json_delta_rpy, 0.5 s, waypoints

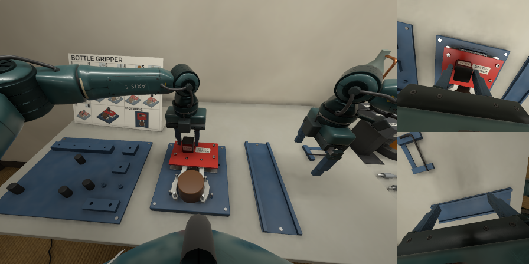R 400 -310 937, 0 0 -100, -100 9 0, 110. L 472 34 914, 0 0 -100, -10 -100 0, 45. Base. Head 0 42. Camera 113 0 1279, 74 0 -67, 0 -100 0

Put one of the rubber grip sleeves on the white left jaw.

{"right": {"position": {"x": 0.0, "y": -0.1, "z": 0.0}}, "left": {"position": {"x": -4.1, "y": 9.1, "z": 42.0}, "rotation": {"roll": 0.0, "pitch": 0.1, "yaw": 0.0}}, "head": {"pan": -0.2, "tilt": 0.0}}
